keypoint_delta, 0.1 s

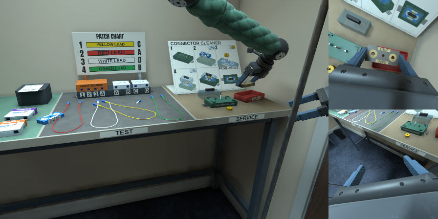R 409 244 630, -75 51 43, 46 -8 88, 110. L 397 250 1016, -30 80 53, 87 0 49, 87. Base. Camera 341, 0 36 93, 100 -1 0

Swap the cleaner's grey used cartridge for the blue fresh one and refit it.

R499500500501500500501500500 L504502502490500496508500505 B500500500
